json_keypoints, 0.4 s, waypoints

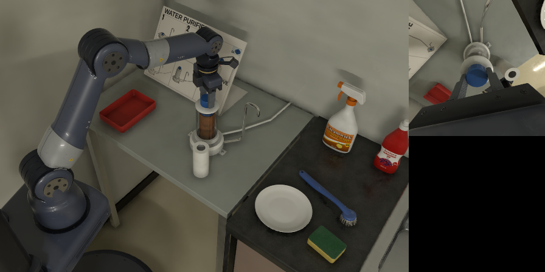R 543 -263 215, 0 0 -100, -64 -77 0, 45. Camera -407 -650 1109, 64 27 -72, 39 -92 1
{"arm": {"points": [542.6, -263.2, 334.8, 563.4, -238.5, 214.8, 521.8, -288.4, 214.9]}}

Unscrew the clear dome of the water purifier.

{"arm": {"points": [540.6, -263.2, 335.3, 576.6, -250.0, 215.6, 506.8, -277.4, 215.1]}}
